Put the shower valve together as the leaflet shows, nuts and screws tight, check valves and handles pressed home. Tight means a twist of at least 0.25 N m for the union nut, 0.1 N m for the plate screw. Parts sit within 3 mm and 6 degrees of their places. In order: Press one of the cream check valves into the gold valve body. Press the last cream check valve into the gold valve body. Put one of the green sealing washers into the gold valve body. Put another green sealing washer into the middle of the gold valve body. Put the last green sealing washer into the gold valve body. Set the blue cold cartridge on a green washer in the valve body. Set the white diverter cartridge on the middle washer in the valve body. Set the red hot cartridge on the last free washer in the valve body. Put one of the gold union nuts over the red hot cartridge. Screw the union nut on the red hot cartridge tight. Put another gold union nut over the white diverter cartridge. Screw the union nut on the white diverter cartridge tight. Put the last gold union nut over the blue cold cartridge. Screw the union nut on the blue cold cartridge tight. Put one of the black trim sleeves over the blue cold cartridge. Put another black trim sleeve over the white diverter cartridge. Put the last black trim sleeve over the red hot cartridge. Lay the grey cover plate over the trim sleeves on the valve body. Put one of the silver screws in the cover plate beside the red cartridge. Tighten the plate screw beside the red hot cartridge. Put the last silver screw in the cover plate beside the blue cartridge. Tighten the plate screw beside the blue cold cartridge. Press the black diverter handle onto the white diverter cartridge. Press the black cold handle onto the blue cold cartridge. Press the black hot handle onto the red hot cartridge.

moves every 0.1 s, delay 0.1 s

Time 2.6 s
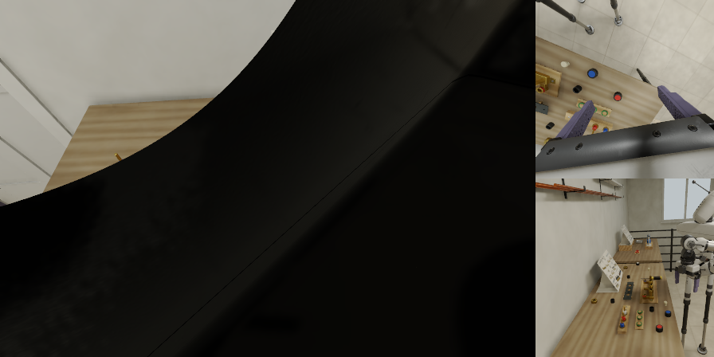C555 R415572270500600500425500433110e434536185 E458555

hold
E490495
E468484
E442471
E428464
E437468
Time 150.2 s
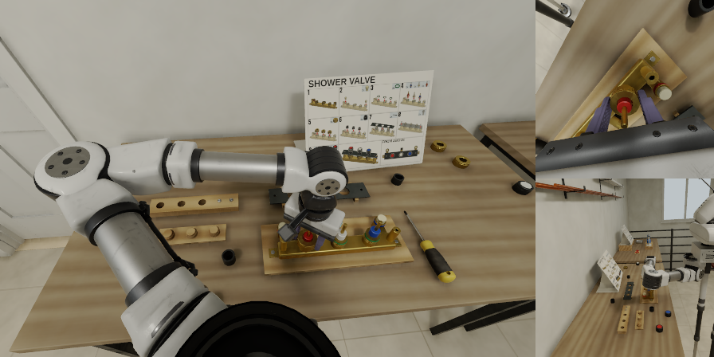C547 R525624316500600500418500557046e435561307 E494547

R500500500500534500500
R500500500500518500500
hold
hold
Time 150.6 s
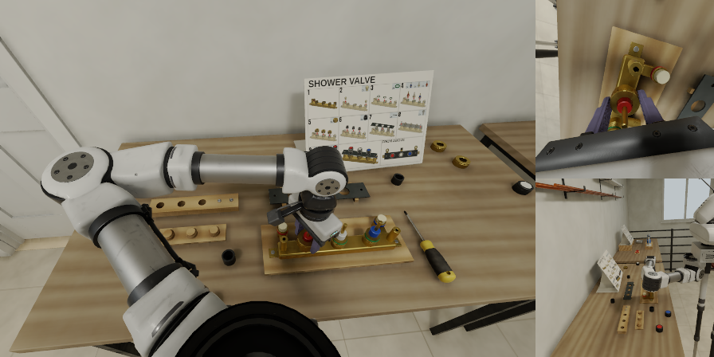C547 R525624316500600500445500584046e435564307 E494547

R500500500500500500524
hold
hold
hold
hold
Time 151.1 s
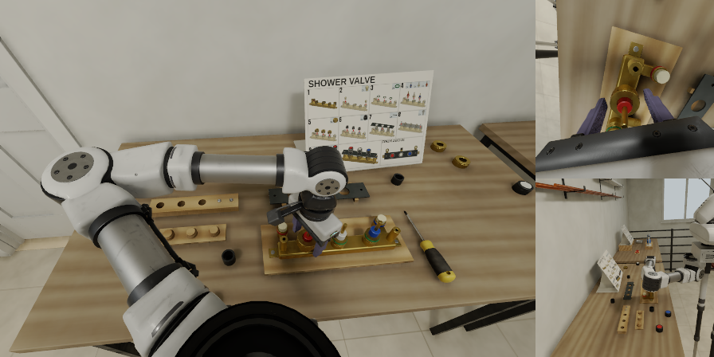C547 R525624316500600500445500584070e435564307 E494547

hold
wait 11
R500500500500493500500
R500500500500481500500
R500500500500471500500
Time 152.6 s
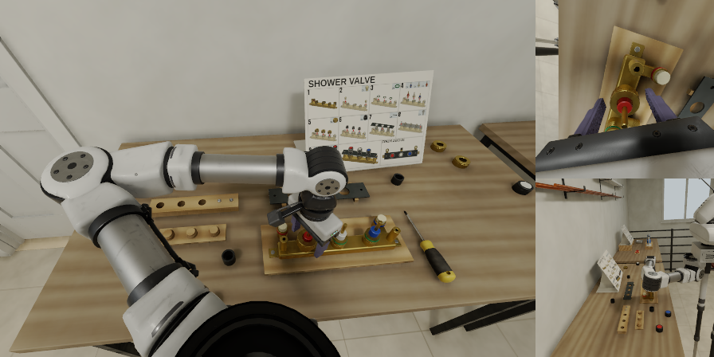C547 R525624316500600500440500580070e435564307 E494547

R500500500500467500500
R500500500500466500500
R500500500500467500500
R500500500500467500500
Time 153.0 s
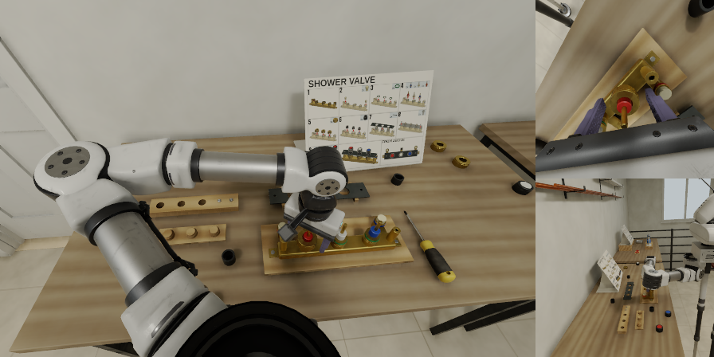C547 R525624316500600500414500550070e435561307 E494547

R500500500500467500500
R500500500500467500500
R500500500500467500500
R500500499500467500500
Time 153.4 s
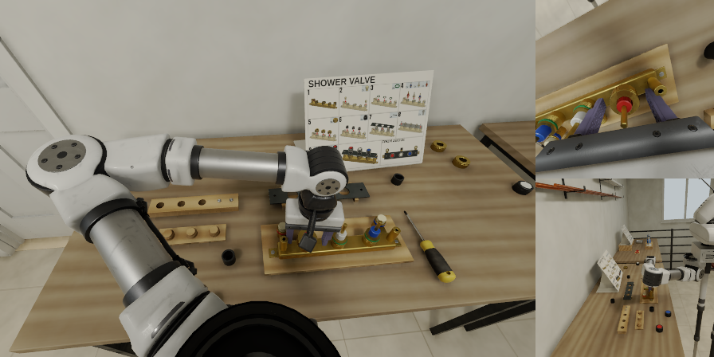C547 R525624316500600500400500501070e435558306 E494547

R501500500500467500500
R501500500500467500500
R500500500500467500500
R499500500500466500500
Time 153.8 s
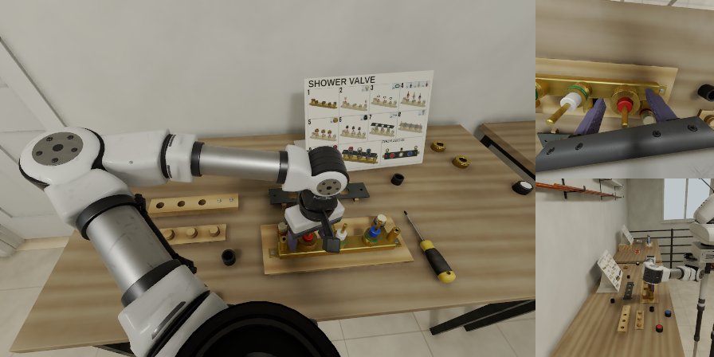C547 R525624316500600500410500456070e436554306 E494547

R499500500500466499500
R500500500500467500500
R500500500500467500500
R501500500500467500500
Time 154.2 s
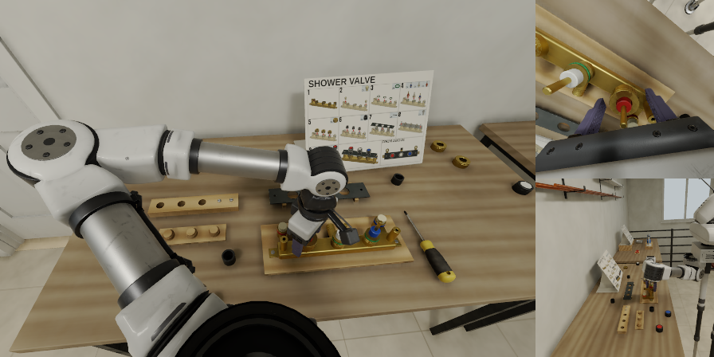C547 R525624316500600500440500420070e436551305 E494547

R500500500500467500500
R500500500500467500500
R500500500500467500500
R500500500500467500500
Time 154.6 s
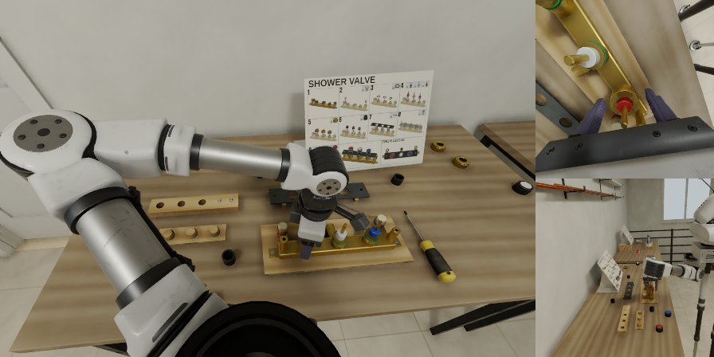C547 R525624316500600500482500402070e437547304 E494547

R500499500500467500500
R500499500500467500500
R500500500500467500500
R500500500500467500500
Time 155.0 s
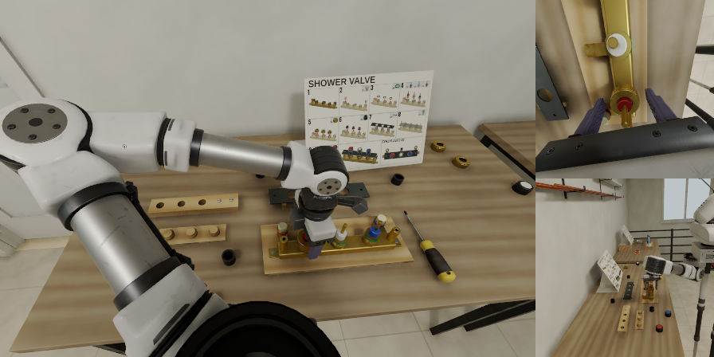C547 R525624316500600500528500404070e438542303 E494547

R500500500500474500500
R500500500500486500500
hold
hold
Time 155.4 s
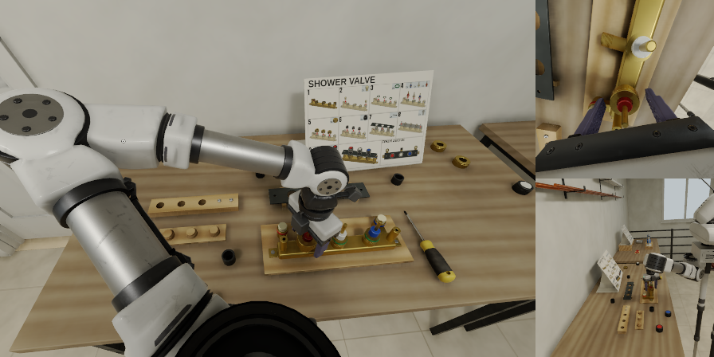C547 R525624316500600500555500417070e439539302 E494547

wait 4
R501500500500500500496
hold
R500500500
hold
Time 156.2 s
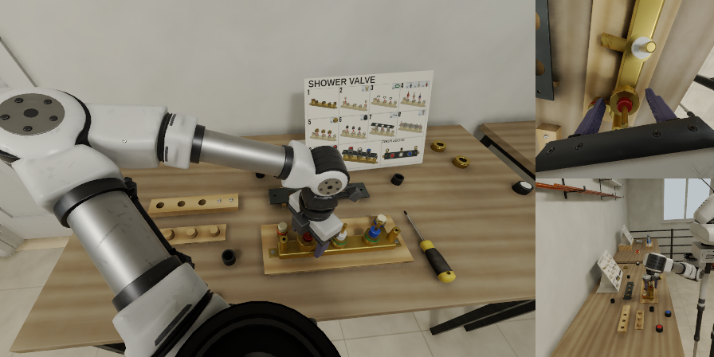C547 R525624316500600500555500416070e440539302 E494547

R500500500500500500506
R500500500500500500506
R500500500500500500506
R500500500500500500506
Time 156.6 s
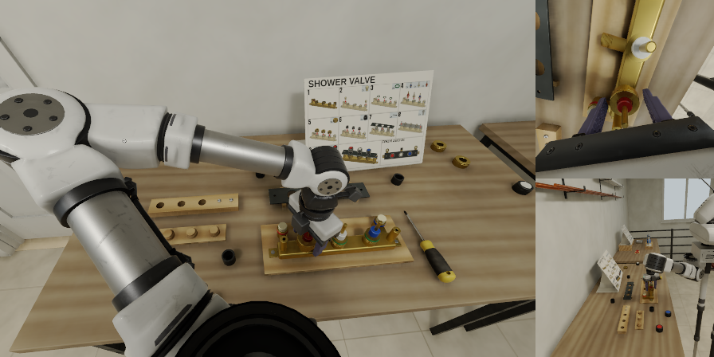C547 R525624316500600500555500416062e440539302 E494547

R500500500500500500506
R500500500500500500506
R500500500500500500506
R500500500500500500506
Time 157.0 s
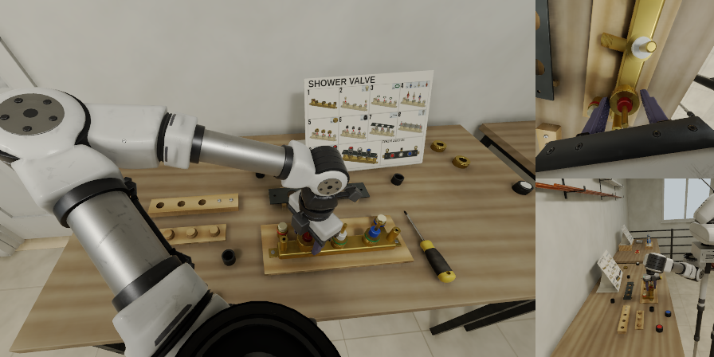C547 R525624316500600500555500416054e440539302 E494547

R500500500500500500506
R500500500500500500506
R500500500500500500506
R500500500500500500506
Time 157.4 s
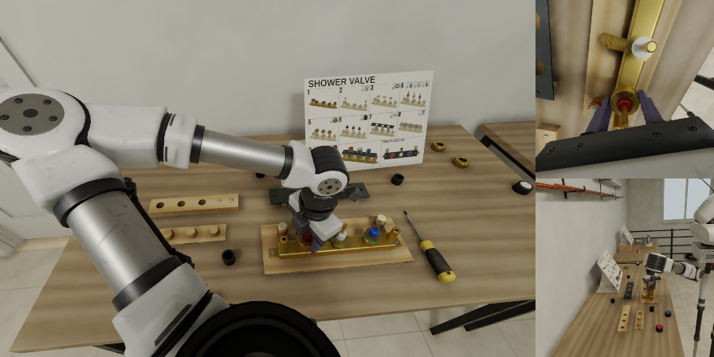C547 R525624316500600500555500416046e440539302 E494547

hold
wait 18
R500500500500509500500
R500500499500525500500
R500500499500537500500
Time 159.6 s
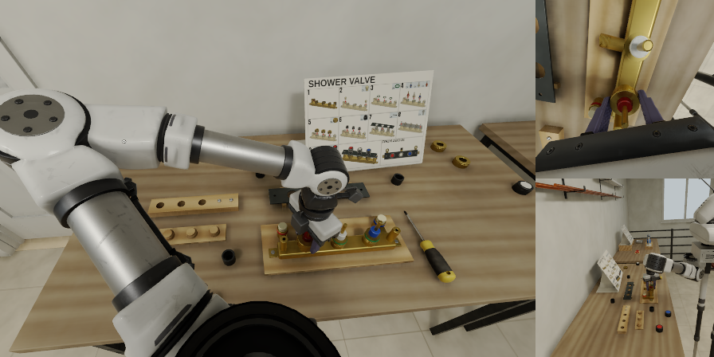C547 R525624316500600500548500412046e439539302 E494547

R500500499500542499500
R500500500500543499500
R500500500500543500500
R500500500500543500500
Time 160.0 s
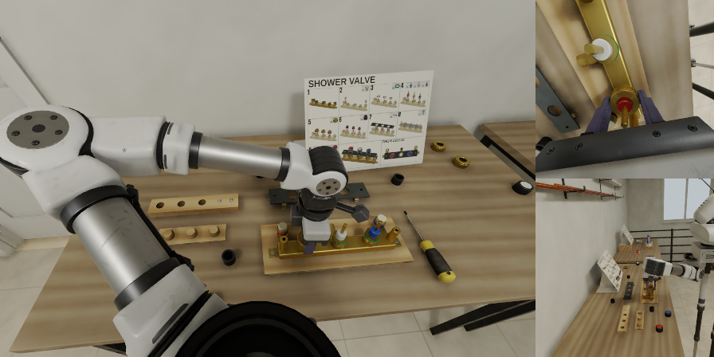C547 R525624316500600500492500400046e437545303 E494547

R500500500500543500500
R500500500500543500500
R500500500500543500500
R500500500500543500500
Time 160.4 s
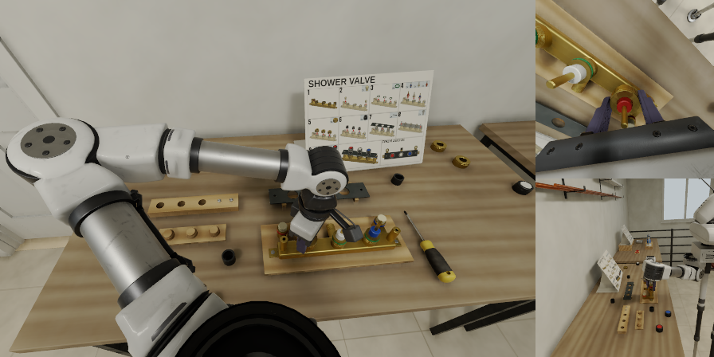C547 R525624316500600500437500422046e436550305 E494547

R500500500500543500500
R500500500500543500500
R500500500500543500500
R500500500500543500500
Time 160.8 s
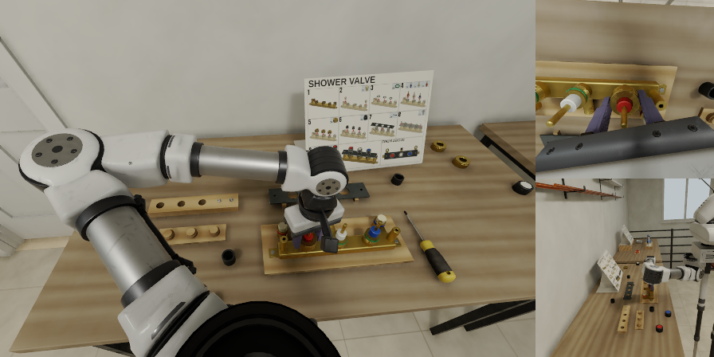C547 R525624316500600500404500471046e436555306 E494547

R500500500500543500500
R500500500500543500500
R500500500500543500500
R500500500500543500500
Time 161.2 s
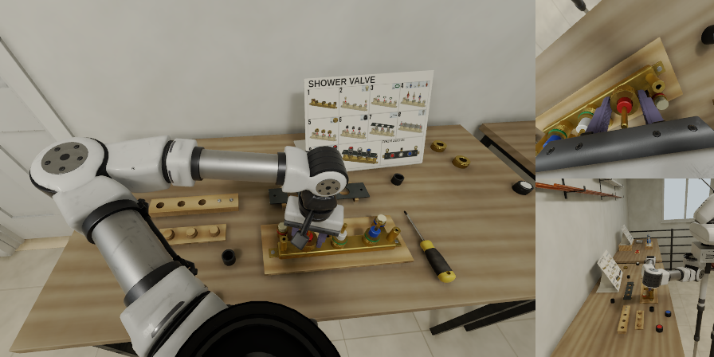C547 R525624316500600500405500530046e435559307 E494547

R500500500500543500500
R500500500500543500500
R500500500500534500500
R500500500500518500500
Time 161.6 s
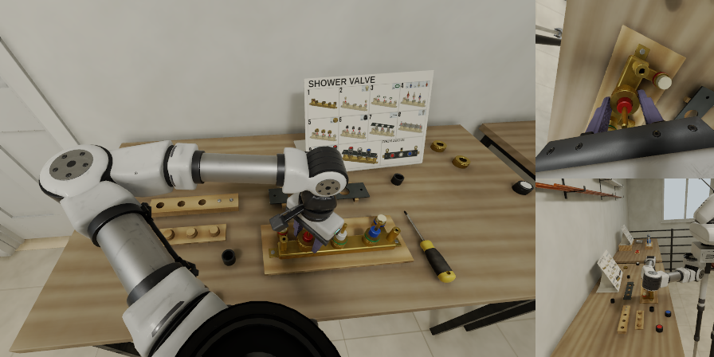C547 R525624316500600500433500574046e435563307 E494547

hold
hold
R500500500500500500524
hold
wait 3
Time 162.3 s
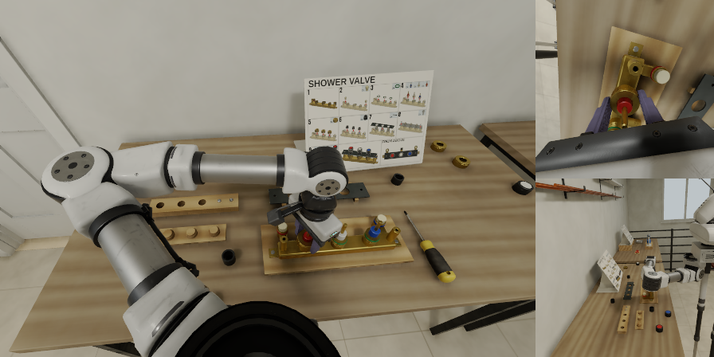C547 R525624316500600500445500584046e435564308 E494547

hold
hold
hold
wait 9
R500500500500493500500
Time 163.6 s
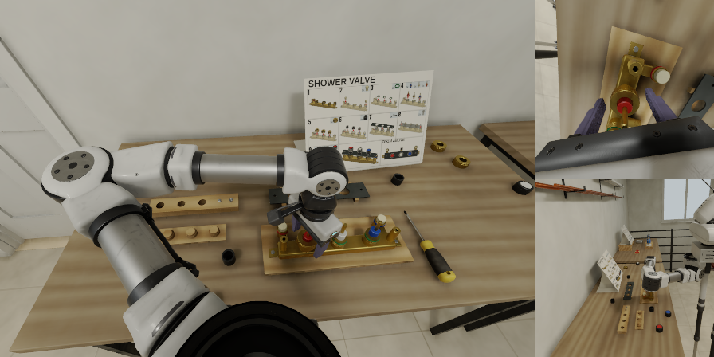C547 R525624316500600500445500584070e435564308 E494547

R500500500500481500500
R500500500500471500500
R500500500500467500500
R500500500500466500500
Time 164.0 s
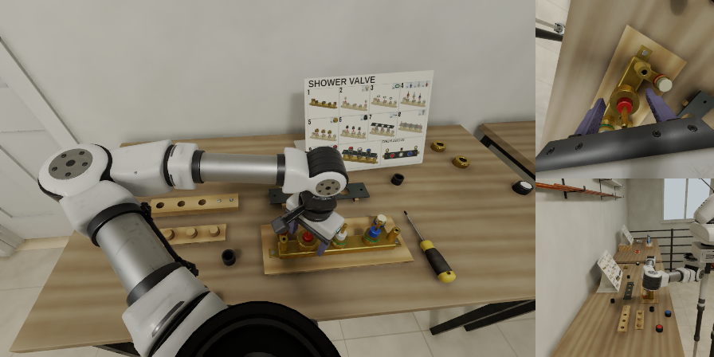C547 R525624316500600500424500565070e435562307 E494547

R500500500500467500500
R500500500500467500500
R500500500500467500500
R500500500500467500500
